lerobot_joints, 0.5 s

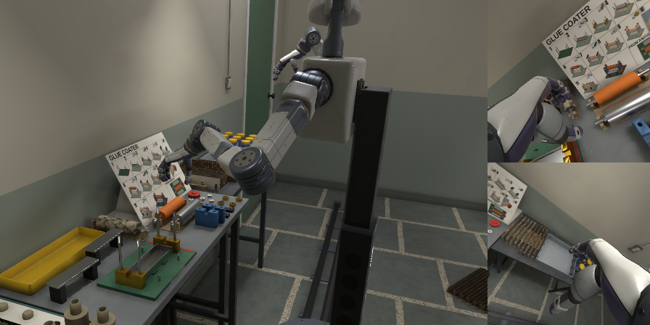R joints 1 70 52 131 87 -111 26, 340 -422 515, 0 0 -100, 100 0 0, 96, tips 15 -12 123, 21 106 124, 4 106 125, -13 107 122, -28 104 102. L joints 10 58 -26 125 26 -67 53, 489 293 215, 9 -5 -99, -99 -10 -9, 57, tips 15 -11 124, 21 -82 125, 4 -83 125, -12 -84 122, -27 -86 109. Torso joints 901. Base. Camera -241 1412 701, 37 -88 -30, -91 -40 4
{"right_j1.pos": 1.3, "right_j2.pos": 70.3, "right_j3.pos": 52.1, "right_j4.pos": 130.5, "right_j5.pos": 86.9, "right_j6.pos": -111.5, "right_j7.pos": 26.0, "right_grip.pos": 100, "right_thumb_x.pos": 15.0, "right_thumb_y.pos": -12.0, "right_thumb_z.pos": 123.1, "right_index_x.pos": 21.1, "right_index_y.pos": 105.7, "right_index_z.pos": 124.2, "right_middle_x.pos": 4.0, "right_middle_y.pos": 106.2, "right_middle_z.pos": 125.3, "right_ring_x.pos": -12.5, "right_ring_y.pos": 106.7, "right_ring_z.pos": 121.6, "right_little_x.pos": -28.1, "right_little_y.pos": 104.4, "right_little_z.pos": 102.2, "left_j1.pos": 9.9, "left_j2.pos": 58.4, "left_j3.pos": -25.7, "left_j4.pos": 124.5, "left_j5.pos": 26.3, "left_j6.pos": -67.1, "left_j7.pos": 53.4, "left_grip.pos": 59, "left_thumb_x.pos": 15.3, "left_thumb_y.pos": -10.9, "left_thumb_z.pos": 124.4, "left_index_x.pos": 20.7, "left_index_y.pos": -82.4, "left_index_z.pos": 125.2, "left_middle_x.pos": 4.1, "left_middle_y.pos": -83.2, "left_middle_z.pos": 124.9, "left_ring_x.pos": -12.4, "left_ring_y.pos": -83.9, "left_ring_z.pos": 121.5, "left_little_x.pos": -27.2, "left_little_y.pos": -85.7, "left_little_z.pos": 108.8, "t1.pos": 900.6, "forward.pos": 0.0, "left.pos": 0.0, "turn_left.pos": 0.0}

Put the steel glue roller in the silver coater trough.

{"right_j1.pos": 1.4, "right_j2.pos": 70.2, "right_j3.pos": 52.2, "right_j4.pos": 130.6, "right_j5.pos": 87.0, "right_j6.pos": -111.5, "right_j7.pos": 26.1, "right_grip.pos": 100, "right_thumb_x.pos": 14.9, "right_thumb_y.pos": -11.9, "right_thumb_z.pos": 123.1, "right_index_x.pos": 21.1, "right_index_y.pos": 105.6, "right_index_z.pos": 124.3, "right_middle_x.pos": 3.9, "right_middle_y.pos": 106.2, "right_middle_z.pos": 125.3, "right_ring_x.pos": -12.6, "right_ring_y.pos": 106.7, "right_ring_z.pos": 121.6, "right_little_x.pos": -28.2, "right_little_y.pos": 104.3, "right_little_z.pos": 102.2, "left_j1.pos": 17.2, "left_j2.pos": 38.5, "left_j3.pos": -38.9, "left_j4.pos": 120.7, "left_j5.pos": 7.0, "left_j6.pos": -78.0, "left_j7.pos": 54.7, "left_grip.pos": 60, "left_thumb_x.pos": 15.3, "left_thumb_y.pos": -10.3, "left_thumb_z.pos": 124.6, "left_index_x.pos": 20.7, "left_index_y.pos": -82.4, "left_index_z.pos": 125.3, "left_middle_x.pos": 4.1, "left_middle_y.pos": -82.7, "left_middle_z.pos": 125.0, "left_ring_x.pos": -12.4, "left_ring_y.pos": -83.4, "left_ring_z.pos": 121.5, "left_little_x.pos": -27.2, "left_little_y.pos": -85.8, "left_little_z.pos": 108.8, "t1.pos": 900.7, "forward.pos": 0.0, "left.pos": -0.1, "turn_left.pos": 0.0}
